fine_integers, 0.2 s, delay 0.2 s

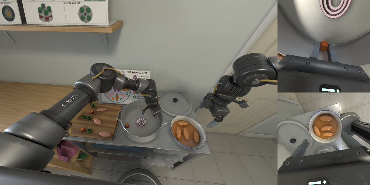R 439 -321 226, 0 0 -100, -100 2 0, 110. L 526 -74 58, 9 -22 -97, 92 40 -1, 25. Base. Camera 132 7 662, 71 7 -70, 10 -99 0
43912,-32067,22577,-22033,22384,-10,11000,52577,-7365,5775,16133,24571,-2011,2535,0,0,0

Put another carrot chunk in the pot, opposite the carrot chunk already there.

43911,-31987,22592,-22038,22386,-9,11000,52713,-7931,4790,16106,24534,-1999,1749,-1,0,-1
